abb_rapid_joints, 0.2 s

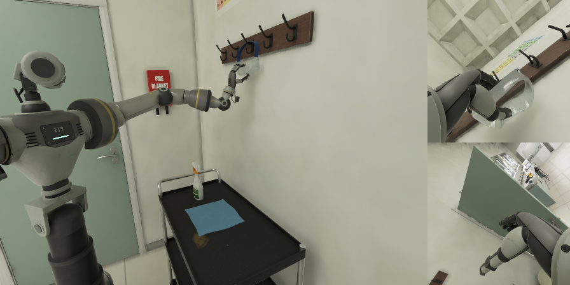R joints 65 86 26 130 -82 85 -44, 243 -291 1680, 64 76 8, 77 -63 -11, 81, tips 13 -10 103, 18 89 104, 3 89 105, -11 90 102, -24 88 86. L joints -47 116 22 57 -53 -75 160, 558 688 1579, 70 58 42, 29 30 -91, 39, tips 13 -11 105, 17 -66 105, 3 -60 105, -10 -67 102, -23 -74 91. Torso joints 406. Camera 775 -414 1500, -34 91 -26, 94 34 -5
T_ROB_R: MoveAbsJ [65.2,85.6,25.9,130.0,-81.7,85.5,-44.3], vmax, fine, tool0;
T_ROB_R: g_MoveTo 80.6;
T_ROB_R: Set_thumb [12.5,-10.3,103.3];
T_ROB_R: Set_index [17.7,89.0,104.3];
T_ROB_R: Set_middle [3.3,89.5,105.3];
T_ROB_R: Set_ring [-10.5,89.9,102.2];
T_ROB_R: Set_little [-23.7,87.8,85.8];
T_ROB_L: MoveAbsJ [-47.4,115.6,22.4,56.8,-52.6,-74.9,159.8], vmax, fine, tool0;
T_ROB_L: g_MoveTo 39.4;
T_ROB_L: Set_thumb [12.9,-11.0,104.6];
T_ROB_L: Set_index [17.5,-65.7,105.4];
T_ROB_L: Set_middle [3.4,-60.3,105.2];
T_ROB_L: Set_ring [-10.4,-66.9,102.1];
T_ROB_L: Set_little [-23.3,-73.7,91.4];
Set_torso [405.5];

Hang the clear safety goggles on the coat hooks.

T_ROB_R: MoveAbsJ [65.2,85.8,25.8,130.0,-81.7,85.2,-44.3], vmax, fine, tool0;
T_ROB_L: MoveAbsJ [-47.0,115.2,22.2,57.6,-52.7,-75.4,159.2], vmax, fine, tool0;
T_ROB_L: Set_thumb [12.9,-10.0,104.6];
T_ROB_L: Set_index [17.5,-66.5,105.4];
T_ROB_L: Set_middle [3.4,-61.1,105.1];
T_ROB_L: Set_ring [-10.4,-67.8,102.1];
T_ROB_L: Set_little [-23.3,-74.2,92.0];
